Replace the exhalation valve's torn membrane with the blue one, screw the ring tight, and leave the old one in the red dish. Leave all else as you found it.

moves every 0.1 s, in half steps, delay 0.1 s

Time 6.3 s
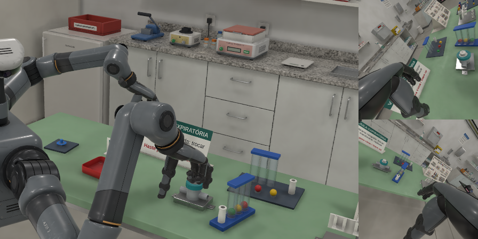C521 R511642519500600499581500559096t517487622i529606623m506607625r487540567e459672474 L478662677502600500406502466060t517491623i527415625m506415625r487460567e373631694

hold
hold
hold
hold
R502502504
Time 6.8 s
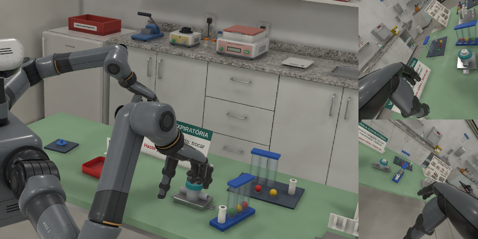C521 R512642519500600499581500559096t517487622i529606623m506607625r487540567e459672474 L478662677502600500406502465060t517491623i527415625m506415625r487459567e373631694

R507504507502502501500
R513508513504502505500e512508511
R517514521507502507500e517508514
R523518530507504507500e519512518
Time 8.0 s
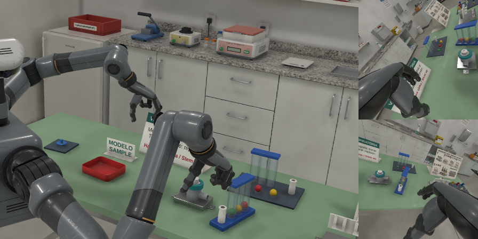C521 R528656551480597514586511551096t517487622i529606623m506607625r487540567e476677491 L478662677502600500406502465060t517491623i527415625m506415625r487459567e373631694

R523526612502506508500e541500557
R516524615500506507500e540496559
R509524618498508503500e537492559
R504520619496506499500e535490563
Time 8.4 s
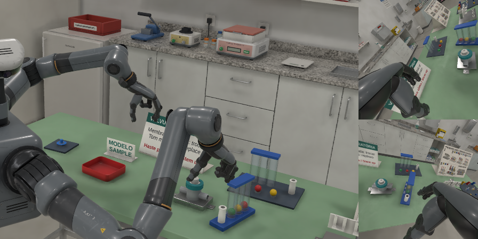C521 R532661576475596514587516546096t517487622i529606623m506607625r487540567e485676505 L478662677502600500406502465060t517491623i527415625m506415625r487459567e373631694

R498518617494506498500e533482561
R494516612493506495500e530478559
R489514604493506493500e525478556
R487514597492506490500e522474553
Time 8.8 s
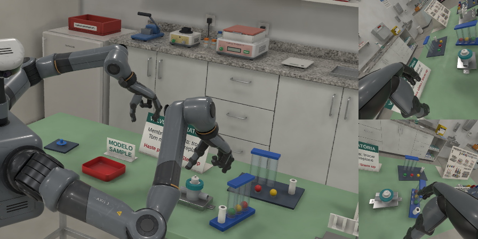C521 R530665603478597508590517541096t517487622i529606623m506607625r487540567e492670518 L478662677502600500406502465060t517491623i527415625m506415625r487459567e373631694

R485512589493506488500e519468550
R485510579495506487500e516470545
R486508570494506484500e512472542
R488506560496504485500e510470538
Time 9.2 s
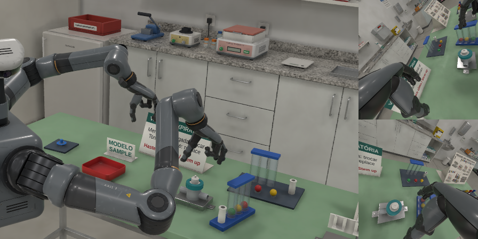C521 R528668620489599503593509536096t517487622i529606623m506607625r487540567e496664529 L478662677502600500406502465060t517491623i527415625m506415625r487459567e373631694

R489506551495504487500e507472532
R492504540496504488500e505478528
R493502532498502489500e504480519
R495502525500502490500e501488516
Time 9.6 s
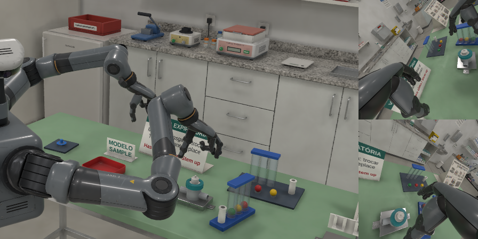C521 R526669628498600500594502533096t517487622i529606623m506607625r487540567e497658535 L478662677502600500406502465060t517491623i527415625m506415625r487459567e373631694

R496502517500502493500e501492513
R497502508e501494506
R499500502498500499500
hold
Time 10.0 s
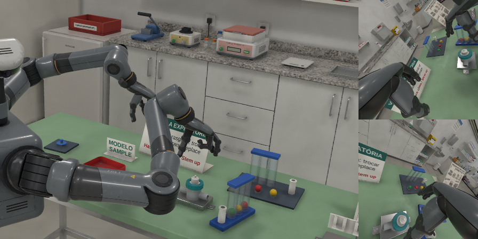C521 R526669630500600499594500533096t517487622i529606623m506607625r487540567e498657537 L478662677502600500406502465060t517491623i527415625m506415625r487459567e373631694

hold
R500500500
R500502500t500502501i500498501m500498500
R500516500t500507502i499493501m500492500
R498534499t500511502i499489501m500488500
R499558497503500499500t500510501i499488500m500488500
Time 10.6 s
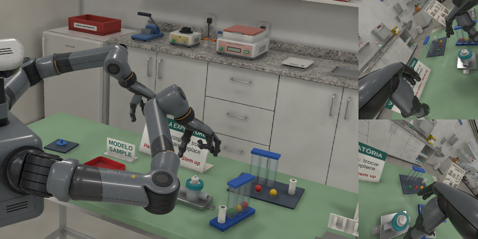C521 R526672630500600499594500533089t517493624i528599625m506600625r487540567e497658537 L478662677502600500406502465060t517491623i527415625m506415625r487459567e373631694

R499580497t500509500i499493500m500495500
R500588500t500510501m500496500r500500499
R499584502t500499500i500498500r500500499
R498566499t500502500i500498500m500496500r500499500
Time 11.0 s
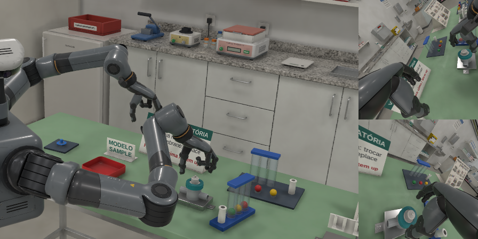C521 R526690630500600500594500533072t517504624i528591625m506593625r487540566e496667533 L478662677502600500406502465060t517491623i527415625m506415625r487459567e373631694

R498544499t500515500i499492501m500493500r500500499e497510491
R498522499t500498499i500499500m500499500r500500501
Rt500499500i500499500m500498500
Rt500494499i500503499m500502500r500500501
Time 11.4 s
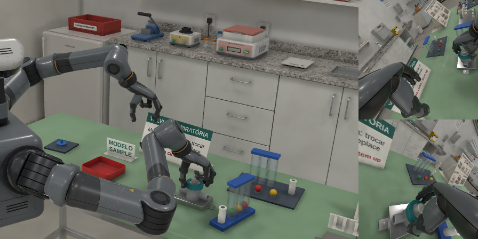C521 R526697630500600500594500533067t517505624i527588625m506589625r487540567e495668531 L478662677502600500406502465060t517491623i527415625m506415625r487459567e373631694

hold
Ri500499500m500498500
Rt500504500i499494500m500495500
R500500500t500505500
R500500500497498501500t500505500i500495500m500495500
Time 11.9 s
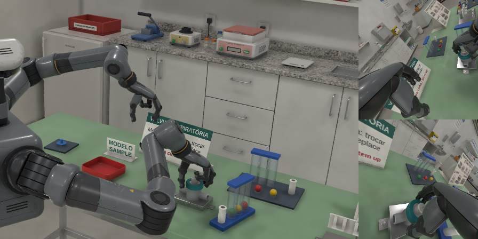C521 R526697630500600500594500533061t517507624i527584625m506585625r487540567e495668531 L478662677502600500406502465060t517491623i527415625m506415625r487459567e373631694

Rt500504500i500495500m500495500
R500498500500500500500t500504500i500495500m500495500
Rt500504500i500500501m500495500
R500500500t500504500i500501500m500501500
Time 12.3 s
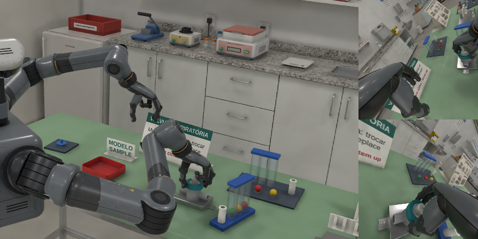C521 R526697630500600499594500533054t517511624i527582625m506581625r487540567e495668532 L478662677502600500406502465060t517491623i527415625m506415625r487459567e373631694

Rt501513499i499493499m500494499r500500499
Rt502530494i499484497m500486496r500500497
R500500500500498500500t504543487i498477496m500477493
R500498500500486500500r500500497
R500498500500470500500t504544486i498476495m500477493r500500497
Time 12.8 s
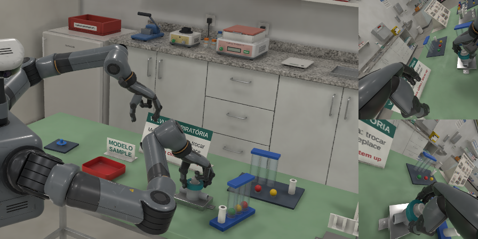C521 R526697630500600499594500535049t517514623i527580624m506580624r487540564e495668531 L478662677502600500406502465060t517491623i527415625m506415625r487459567e373631694

R499498502500446500500r500500497
R500498500500422500500t505543486r500500497
R500500500502410501500
R500498500502410501500r500500497
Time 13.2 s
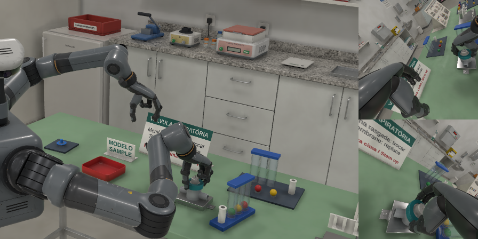C521 R526697630500600499560501580049t516514624i527580624m506580624r487540560e495666523 L478662677502600500406502465060t517491623i527415625m506415625r487459567e373631694

R502498501503440499500
hold
Rt506544485r500501498
hold
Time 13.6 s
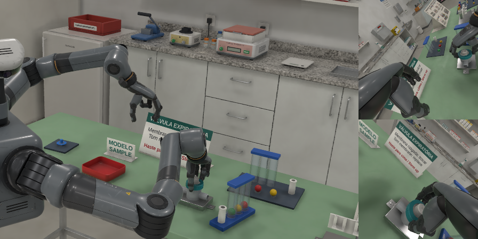C521 R526696630500600500537500593049t516514624i527579624m506579624r487540558e495665521 L478662677502600500406502465060t517491623i527415625m506415625r487459567e373631694

Rt504536490i498481497m500482495r500501499
R498498499500500500500t501514499i499493500m500493499r500500501
R498498496t500499500i500501500m500501500r500499501
R495496489i500501500m500501500
R492496483t500498500i500501500m500501500
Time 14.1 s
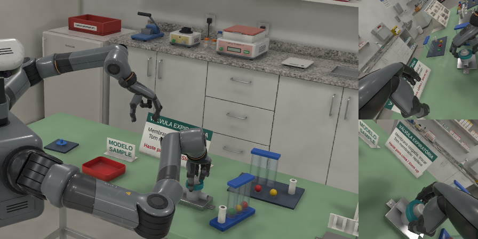C521 R526696630500600500537500593054t516512624i527583625m506582625r487540558e494665520 L478662677502600500406502465060t517491623i527415625m506415625r487459567e373631694

R492494480t500497500i500501500m500500499
R487494479t500494500i500501500m500500499r500500501
R460494485500506500500t500491500i500504500m500504499r500500505 L498496496
R431494491500512500500t500488500i501508500m500508499r500499506e495496479
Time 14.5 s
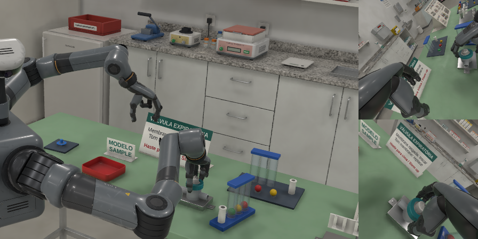C521 R522696627500600500539500592071t516507624i528591625m506597625r487540559e494664517 L479662677502600500406502465060t517491623i527415625m506415625r487459567e373631694

R426494481498516499500i501510500m500503500r500500506e494492474 L496496495
R443496463498516499500t501495500i500505500m500498500r500500504
R477500448500516500500i500498500m500494501
R509498441500516500500i500495500m500492500r500500502 L501500498
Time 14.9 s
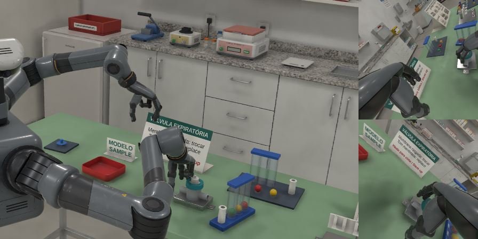C521 R510695623501600500547500589087t517498624i528599625m506604624r487540565e491662509 L478662677502600500406502465060t517491623i527415625m506415625r487459567e373631694

R543498440497520501500m500492501
R572500448497522501500
R572506476499520502500m500506500
R566504506499518502500
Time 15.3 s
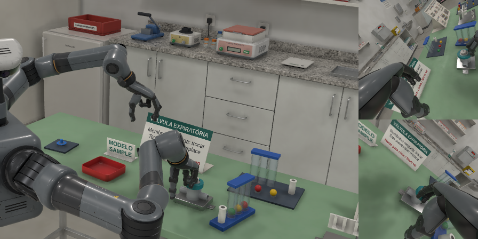C521 R520694611501600500558499582077t517498624i527589625m506595625r487540567e489659502 L479662676502600500406502466060t517491623i527415625m506415625r487459567e374631694

R547502534500516500500i501507499m500501500 L498502506
R522502556500516500500i501510499m500499500 L497500505
R489502573500514500500i501512498 L497500505
R458500583500512500500i501511498
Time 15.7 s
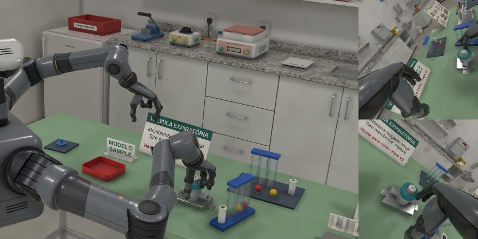C521 R528694618500600500568500574080t517498624i528594625m506596624r487540567e493664514 L479662676502600500406502466060t517491623i527415625m506415625r487459567e373631694

R434500569 L494500505498498499500
R426498541i500498501
R431498506500500500500i500495501m500495500e501502506 L502498494500500500500
R446498476m500494501e497492476 L506498492500502500500
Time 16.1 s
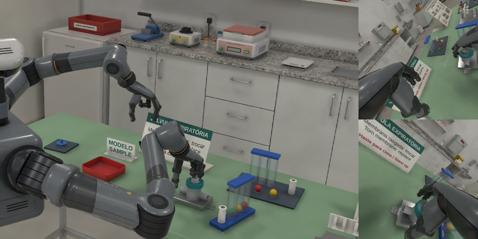C521 R513694631500600500570500571085t517498624i528599624m506599624r487540567e495666523 L478662678502600500407502464060t517491623i527415625m506415625r487459567e373631694

R472498449i500496501m500493501e489492452 L505498493
R497496430m500492501e483486433
R532498420m500494500e480472426
R560500427i500499500 L505500493
